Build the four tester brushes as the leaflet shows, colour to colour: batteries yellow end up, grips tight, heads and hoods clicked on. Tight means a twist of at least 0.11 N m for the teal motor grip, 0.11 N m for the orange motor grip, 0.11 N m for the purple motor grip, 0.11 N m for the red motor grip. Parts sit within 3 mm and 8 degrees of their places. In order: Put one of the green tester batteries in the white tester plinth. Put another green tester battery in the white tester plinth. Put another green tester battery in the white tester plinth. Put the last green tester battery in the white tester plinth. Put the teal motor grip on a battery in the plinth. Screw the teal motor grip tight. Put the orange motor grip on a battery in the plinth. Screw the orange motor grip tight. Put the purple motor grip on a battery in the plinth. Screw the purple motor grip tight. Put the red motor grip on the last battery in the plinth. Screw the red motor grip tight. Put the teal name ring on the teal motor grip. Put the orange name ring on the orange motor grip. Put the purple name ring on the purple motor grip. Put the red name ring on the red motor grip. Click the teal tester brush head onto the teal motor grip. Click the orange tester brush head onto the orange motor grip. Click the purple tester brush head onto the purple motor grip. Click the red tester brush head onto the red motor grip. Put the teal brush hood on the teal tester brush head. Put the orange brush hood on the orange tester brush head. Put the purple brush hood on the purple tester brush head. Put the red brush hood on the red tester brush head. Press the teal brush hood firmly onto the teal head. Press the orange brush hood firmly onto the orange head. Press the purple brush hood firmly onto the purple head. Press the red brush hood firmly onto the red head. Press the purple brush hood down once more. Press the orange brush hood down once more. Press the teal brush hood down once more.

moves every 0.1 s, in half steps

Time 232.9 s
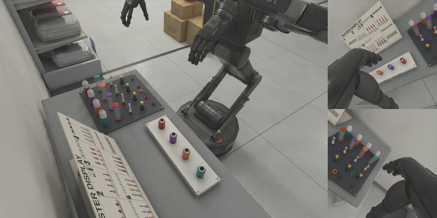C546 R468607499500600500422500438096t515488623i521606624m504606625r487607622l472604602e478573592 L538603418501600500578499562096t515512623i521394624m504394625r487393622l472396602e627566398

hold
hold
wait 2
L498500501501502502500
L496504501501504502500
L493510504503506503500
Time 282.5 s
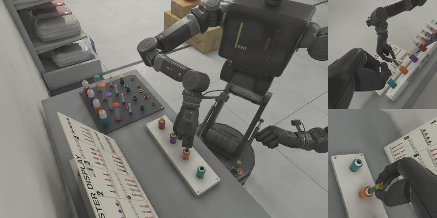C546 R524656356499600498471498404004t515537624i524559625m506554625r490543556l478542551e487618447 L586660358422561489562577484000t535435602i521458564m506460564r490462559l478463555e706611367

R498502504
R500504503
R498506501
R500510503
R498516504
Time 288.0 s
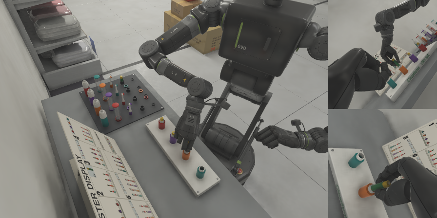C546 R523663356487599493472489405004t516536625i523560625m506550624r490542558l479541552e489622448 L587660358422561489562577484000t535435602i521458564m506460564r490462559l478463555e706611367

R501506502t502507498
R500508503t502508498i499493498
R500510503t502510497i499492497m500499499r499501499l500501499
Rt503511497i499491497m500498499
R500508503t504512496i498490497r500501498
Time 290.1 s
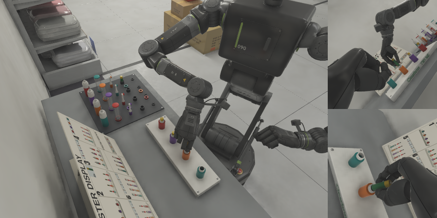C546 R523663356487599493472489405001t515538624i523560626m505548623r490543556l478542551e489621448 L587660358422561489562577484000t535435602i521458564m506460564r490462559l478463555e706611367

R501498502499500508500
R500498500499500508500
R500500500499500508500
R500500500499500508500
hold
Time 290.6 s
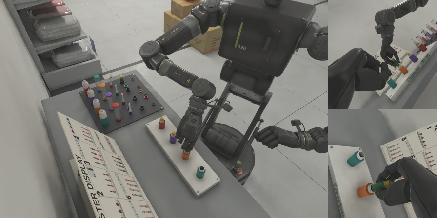C546 R523663356479597492473487405001t515538624i523560626m505548623r490543556l478542551e490621446 L587660358422561489562577484000t535435602i521458564m506460564r490462559l478463555e706611367

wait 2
R500500503
hold
R498502501
R498502501
hold
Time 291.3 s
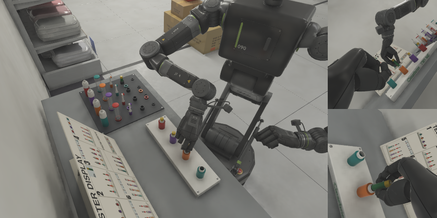C546 R523664356478597492473486405001t515538624i523560626m505548623r490543556l478542551e490622446 L586660358421561489562577484000t535435602i521458564m506460564r490462559l478463555e706611367

hold
hold
R501500502500500503500
R501502502499500506500
R501502502501500507500
R501502502501500507500
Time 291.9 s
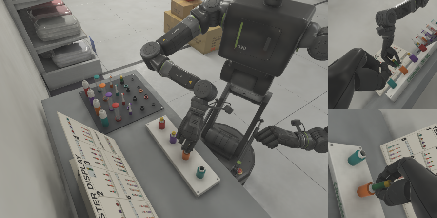C546 R523664356475597492473486405001t515538624i523560626m505548623r490543556l478542551e491622445 L586660358421561489562577484000t535435602i521458564m506460564r490462559l478463555e706611367

R501502502499500506500
R501502504499500506500
hold
hold
hold
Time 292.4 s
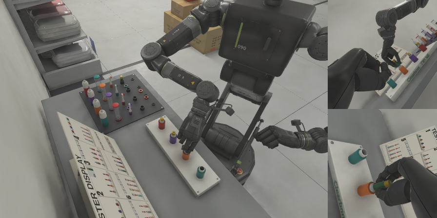C546 R524665356471595492474484405001t515538624i523560626m505548623r490543556l478542551e491622444 L587660358422561489562577485000t535435602i521458564m506460564r490462559l478463555e706611367

Rt502506499i499494498
Rt500501500i500500501m500499500
Rt500499500i500501500m500501500
Rt500499499i500501499m500502500
Rt500498499i500502499m500503500
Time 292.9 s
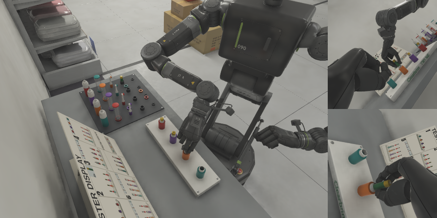C546 R524665357471596492474485405004t515536624i524562626m505549623r490543556l478542551e491622444 L587660358421561489562577484000t535435602i521458564m506460564r490462559l478463555e706611367

Rt500497500i500503500m500504500
Rt500494500i500505500m500511501r500498503l500498502
Ri500502500m500511502r500497504l501498503
Rt500497500i500499500m501509502r500498506l501498504
Rl500499505
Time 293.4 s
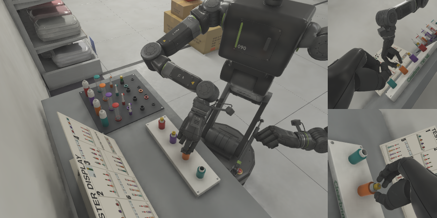C546 R524665356471596492474485405018t515530624i524566626m506561624r490540560l479540554e491622444 L587660358421561489562577484000t535435602i521458564m506460564r490462559l478463555e706611367

Ri500498500m501502501
Rr500500502l500500503
Rr500500502
Rr500500502
Rr500500502l500500501
R498494501t500499501i500501500m500502500
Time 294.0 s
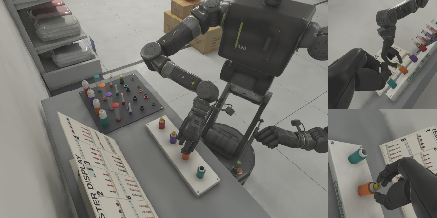C546 R524665357471596492474485405019t515530624i524564626m507563625r490540565l478539559e491622444 L587660358421561489562577484000t535435602i521458564m506460564r490462559l478463555e706611367

R500482500
R498468501t500497500i500503500m500503500 L500498500
R500456503 L502498499
R488454517t500497500i500503500m500503500e484474508 L502498499
R475460539500500497500e470474532 L502498496
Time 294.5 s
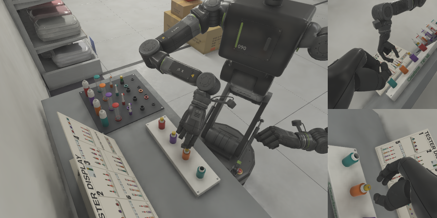C546 R522656358471596492474484405026t514526624i524567626m507567625r490540566l478539560e489619444 L587660358421561489562577485000t535435602i521458564m506460564r490462559l478463555e706610367

R457474564501500494500e459480564 L501496494
R446488580502500493500e456486588 L501496494
R441496589502500493500e460486603 L503496495
R438496592502500493500e463482613 L505496493
R438496592e470474618 L505496491
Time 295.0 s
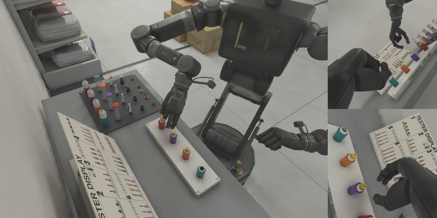C546 R508653380477597493473487405028t514526625i524568626m507568625r490540566l478539560e478614467 L588659356421561489562577484000t535435602i521458564m506460564r490462559l478463555e706609366

R435496591502500493500 L507498489
R434496590502500493500 L507496489
R435496591502500493500 L506496488
R438498595502500493500 L507496487
R439500593502500493500 L507496487
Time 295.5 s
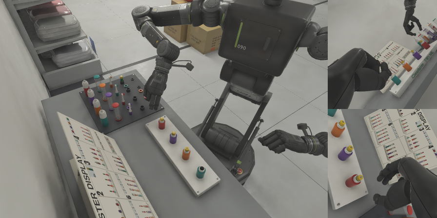C546 R491653404482598495473490404028t514526625i524568626m507568625r490540566l478539560e476604500 L590659352422561489562577484000t535435602i521458564m506460564r490462559l478463555e706607366

R440502591502500493500 L507496487
R440502591502500493500 L506498485
R438504592502500493500 L506498485
R438504592502500493500 L507496484
R438502589502502493500 L509496485
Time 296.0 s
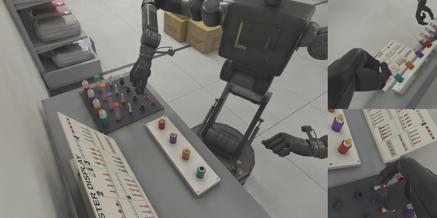C546 R476654428488599496472493404028t514526625i524568626m507568625r490540566l478539560e486590528 L592658348422561489562577484000t535435602i521458564m506460564r490462559l478463555e706605365

R438498589502502493500 L507496487
R437498590503500495500e548460556 L507498487
R435500591503500495500 L506498485
R435502591502500493500 L506498485
R438502592502500493500 L506496485
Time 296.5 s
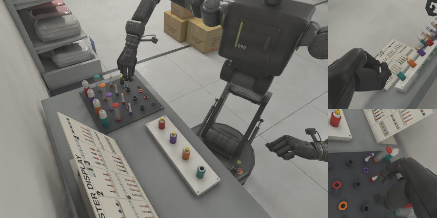C546 R459654452494600498471496404028t514526625i524568626m507568625r490540566l478539560e498579542 L594657345422561489562577484000t535435602i521458564m506460564r490462559l478463555e707604365

R440498591502500493500 L506496485
R440494591502498493500 L504498486
R441506586502498493500 L504500489
R444528577502500493500 L504500489
R459550554 L504498489
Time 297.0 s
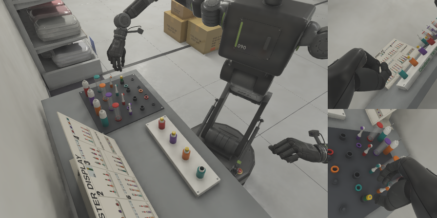C546 R444657475500600499471499404028t514526625i524568626m507568625r490540566l478539560e503579546 L595657342422561489562577484000t535435602i521458564m506460564r490462559l478463555e707603365

R480564526 L501498489
R495566507 L501498492
R500558497 L502498493
R500544497
R502532499 L502500496
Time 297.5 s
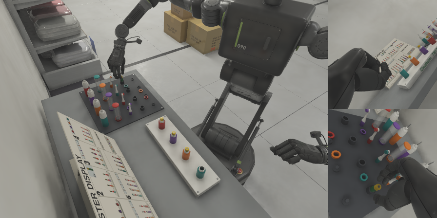C546 R443673477500600499471499404028t514526625i524568626m507568625r490540566l478539560e498584542 L596656341422561489562577484000t535435602i521458564m506460564r490462559l478463555e707602365

R502518499
hold
L500500497
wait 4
R501500494 L499502496
hold
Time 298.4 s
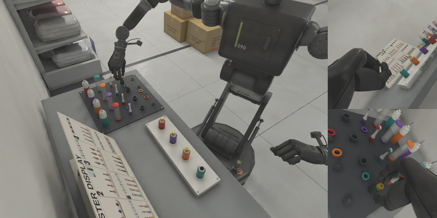C546 R443674476500600500471499404028t514526625i524568626m507568625r490540566l478539560e498584542 L596657341422561488562577484000t535435602i521458564m506460564r490462559l478463555e707603365

hold
hold
Rt501507500i500494500m500495500
hold
Rt500506500i500494500m500494500
Rt500505500i500494500m500494500
